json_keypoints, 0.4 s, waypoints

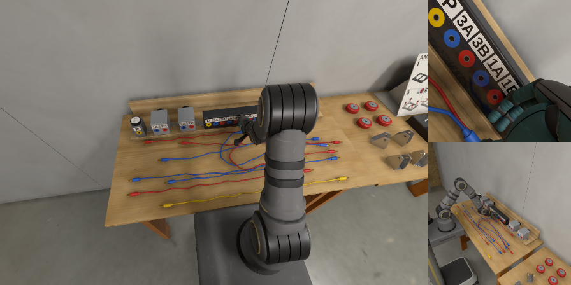R 525 -60 896, 27 -9 -96, 96 8 27, 20, tips 13 23 105, 20 56 105, 5 55 105. Base. Head -9 55. Camera 11 148 1554, 57 -9 -82, -15 -99 0
{"arm": {"points": [492.2, -49.9, 1011.3, 505.8, -62.0, 891.0, 544.1, -58.8, 901.6], "thumb": [12.7, 23.0, 104.6], "index": [19.6, 55.7, 105.0], "middle": [5.1, 55.2, 104.8]}, "base": [0.0, 0.0, 0.000], "head": [-0.151, 0.958]}

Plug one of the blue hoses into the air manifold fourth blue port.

{"arm": {"points": [501.7, -51.7, 980.1, 514.9, -64.5, 859.8, 552.9, -62.1, 870.3], "thumb": [12.9, 22.9, 104.1], "index": [19.6, 55.9, 105.1], "middle": [5.1, 55.4, 104.9]}, "base": [0.2, 0.0, 0.000], "head": [-0.150, 0.958]}
